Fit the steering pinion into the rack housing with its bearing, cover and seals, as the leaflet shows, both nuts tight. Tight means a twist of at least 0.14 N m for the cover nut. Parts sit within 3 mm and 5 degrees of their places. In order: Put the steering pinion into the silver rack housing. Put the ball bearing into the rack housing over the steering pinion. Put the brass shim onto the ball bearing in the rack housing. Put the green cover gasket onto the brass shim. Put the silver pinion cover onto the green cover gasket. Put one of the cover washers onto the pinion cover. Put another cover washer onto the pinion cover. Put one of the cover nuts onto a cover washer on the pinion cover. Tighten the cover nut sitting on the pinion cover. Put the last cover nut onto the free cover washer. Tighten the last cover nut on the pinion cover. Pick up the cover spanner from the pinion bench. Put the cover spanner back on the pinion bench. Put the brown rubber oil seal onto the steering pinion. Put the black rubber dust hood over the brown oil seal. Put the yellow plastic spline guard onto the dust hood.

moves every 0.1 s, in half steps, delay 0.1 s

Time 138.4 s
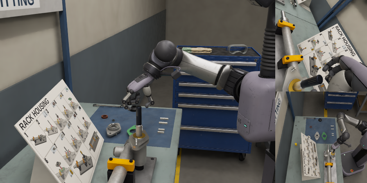C518 R499588464501600501406501466030t513510591i513569592m505537562r492534555e535564546

R495462532496504499500i500503502
R491482559491508498500t501498502e521514549
R488502585487514497500t500497503i500503503
R487520604485516497500
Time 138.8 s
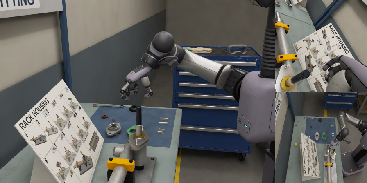C518 R498583472501600497405500469034t513508592i513572594m505537562r492534555e538562550

R484528610485518495500t500497503i500503503
R484530610485518495500t500498503e560546585
R484532610483518496500t500497504i500502504
R489538605483516498500
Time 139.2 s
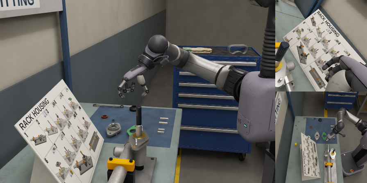C518 R495588492503599487402500480039t513504596i513575597m505537562r492534555e547570566

R495546597481516498500t500498502i500502503
R500558592479518499500t500498502
R504566589477518499500t500498503i500502503
R505570587477518499500t500499502
